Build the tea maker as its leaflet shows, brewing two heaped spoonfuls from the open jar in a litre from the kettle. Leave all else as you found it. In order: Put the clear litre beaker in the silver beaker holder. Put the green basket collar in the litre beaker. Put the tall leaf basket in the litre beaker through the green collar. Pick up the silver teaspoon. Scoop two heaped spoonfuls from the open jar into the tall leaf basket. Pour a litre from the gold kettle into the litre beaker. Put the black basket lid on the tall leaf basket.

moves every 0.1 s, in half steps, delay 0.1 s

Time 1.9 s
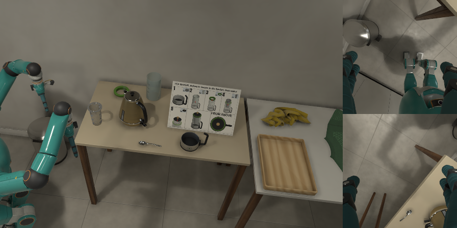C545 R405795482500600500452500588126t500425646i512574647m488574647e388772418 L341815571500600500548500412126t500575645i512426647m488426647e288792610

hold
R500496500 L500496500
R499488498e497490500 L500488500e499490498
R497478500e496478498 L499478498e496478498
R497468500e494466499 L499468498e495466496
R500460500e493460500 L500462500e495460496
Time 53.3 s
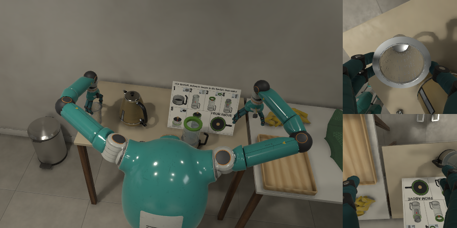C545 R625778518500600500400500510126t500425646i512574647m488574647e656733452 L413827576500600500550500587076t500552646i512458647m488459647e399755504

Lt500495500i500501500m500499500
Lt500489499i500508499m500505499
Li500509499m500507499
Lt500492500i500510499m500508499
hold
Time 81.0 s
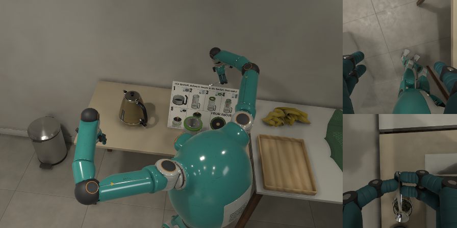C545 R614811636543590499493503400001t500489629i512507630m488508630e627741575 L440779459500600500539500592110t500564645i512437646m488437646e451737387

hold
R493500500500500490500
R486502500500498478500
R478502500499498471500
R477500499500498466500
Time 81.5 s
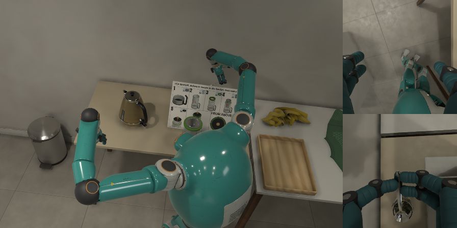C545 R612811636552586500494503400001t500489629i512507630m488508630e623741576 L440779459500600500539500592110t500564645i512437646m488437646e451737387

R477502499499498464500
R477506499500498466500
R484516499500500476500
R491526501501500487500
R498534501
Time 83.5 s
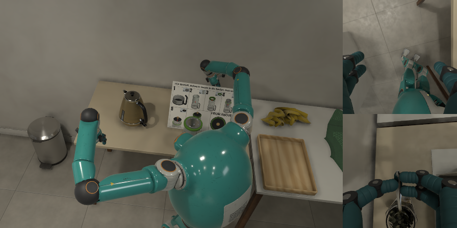C545 R610829636553585502494506400001t500489629i512507630m488507630e617750578 L440779459500600500539500592110t500564645i512437646m488437646e451737387

R514494500501500516500
R516494499503500515500
R514494500503500515500
R510496500500500514500
R509502499500500514500
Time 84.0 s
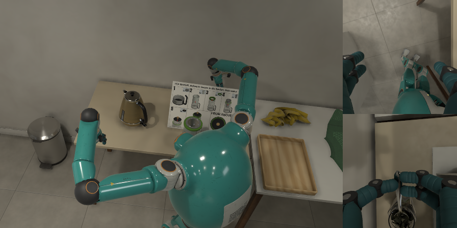C545 R613828636541591504493507400001t500489629i512507630m488507630e628747576 L440779459500600500539500592110t500564645i512437646m488437646e451737387

R509506499500500514500
R512506499501500516500
R509504499501500516500
R509506499502500513500
R507508500502500513500
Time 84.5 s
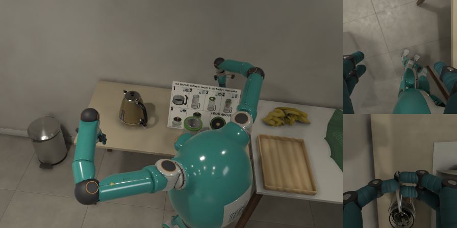C545 R615829635528596505493507401001t500489629i512507630m488507630e635746574 L440779459500600500539500592110t500564645i512437646m488437646e451737387

R507508500501500516500
R507508500501500516500
R507508500501500516500
R506508498500500514500
R506508498502500513500
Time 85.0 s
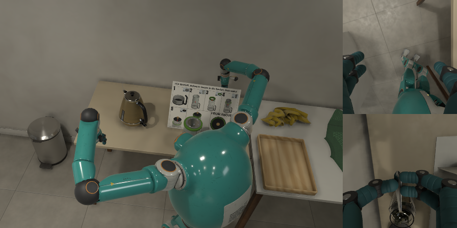C545 R617831635514599506492507401001t500489629i512507630m488507630e642747571 L440779459500600500539500592110t500564645i512437646m488437646e451737387

R504508499503500515500
R504510499501500516500
R503510500501500516500
R503512500501500516500
R503510500501500516500
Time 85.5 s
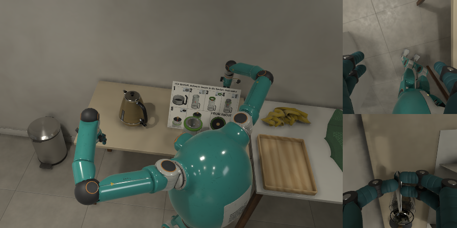C545 R617834635501600508490508401001t500489629i512507630m488507630e647747569 L440779459500600500539500592110t500564645i512437646m488437646e451737387

R503510500501500516500
R503510500501500516500
R503512500501500516500
R502510499501500516500
R502510499501500516500
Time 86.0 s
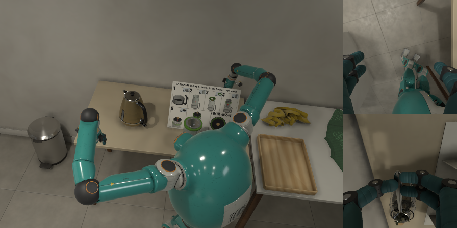C545 R618837635485598509489507401001t500489629i512507630m488507630e651749566 L440779459500600500539500592110t500564645i512437646m488437646e451737387

R500510500501500516500
R500510500501500516500
R503508500502500513500
R503506500501500509500
hold
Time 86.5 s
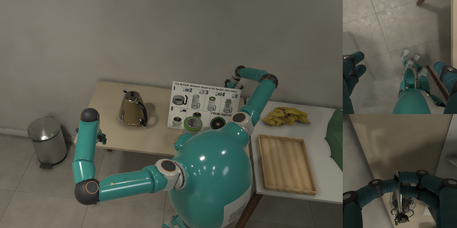C545 R618839635473596510488507401001t500489629i512507630m488507630e653750565 L440779459500600500539500592110t500564645i512437646m488437646e451737387

hold
hold
R499500498
R499498498500500497500
R500492500500500490500
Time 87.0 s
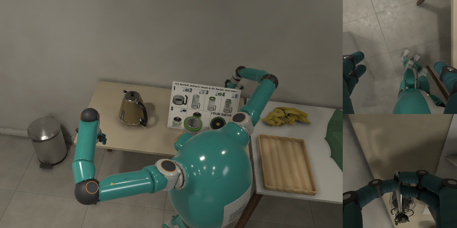C545 R618840635472596510488507401001t500489629i512507630m488507630e653750565 L440779459500600500539500592110t500564645i512437646m488437646e451737387

R498484501497500482500
R496480501497500475500
R496480498497500471500
R496480498495500469500
R494478499497500468500
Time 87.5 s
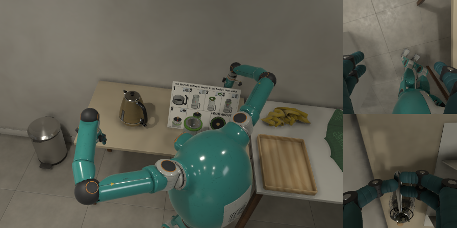C545 R617835635492599508490508401001t500489629i512507630m488507630e651748567 L440779459500600500539500592110t500564645i512437646m488437646e451737387

R493478500497500468500e463488516
R491478501497500468500
R490476502497500468500
R490480500496500466500
R486476500496500466500
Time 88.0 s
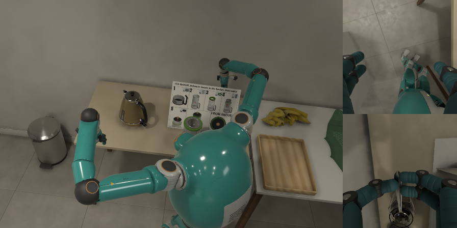C545 R616829635522597506492507401001t500489629i512507630m488507630e641746571 L440779459500600500539500592110t500564645i512437646m488437646e451737387

R481478501496500466500
R480480499498500465500
R482480498498500465500
R481480501496500466500
R482482503496500466500
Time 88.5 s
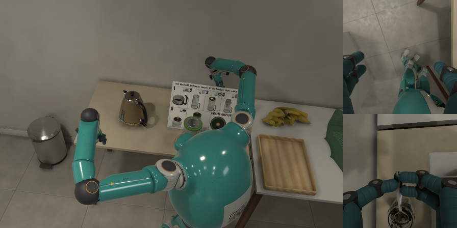C545 R612823635551586503494507400001t500489629i512507630m488507630e625746576 L440779459500600500539500592110t500564645i512437646m488437646e451737387

R481486504496500466500
R479490505496500466500
R481498504497500471500
R485506503498500477500
R491518501
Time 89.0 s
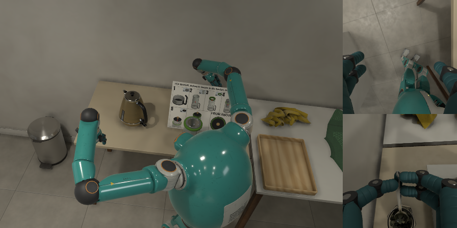C545 R608820636574568500496505400001t500489629i512507630m488507630e606752579 L440779459500600500539500592110t500564645i512437646m488437646e451737387

R496528501499500496500
R496532501
R493532500
R491526501501500502500
R494520502502500506500
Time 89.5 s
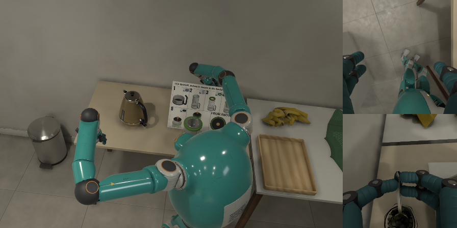C545 R606827636576565500496504400001t500489629i512508630m488507630e600759579 L440779459500600500539500592110t500564645i512437646m488437646e451737387

R496516501501498512500
R500512500501500516500
R504508499503500518500
R506504498501500516500
R507500500500500514500
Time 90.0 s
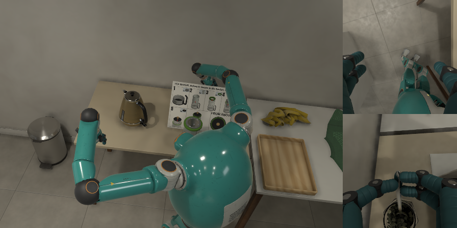C545 R606831636567575501495505400001t500489629i512507630m488507630e606757579 L440779459500600500539500592110t500564645i512437646m488437646e451737387

R511498502501500516500
R514494500501500516500
R516492499501500516500
R516492499502500513500
R517492500502500513500
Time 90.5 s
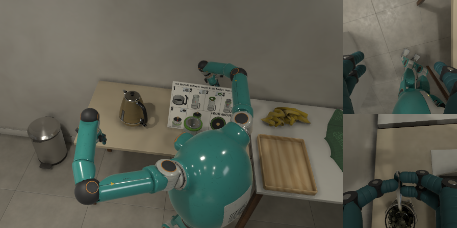C545 R609830636556583502495506400001t500489629i512507630m488508630e615753579 L440779459500600500539500592110t500564645i512437646m488437646e451737387

R516492499500500514500
R516492499501500516500
R515494497501500516500
R513494498500500514500
R512496499500500514500
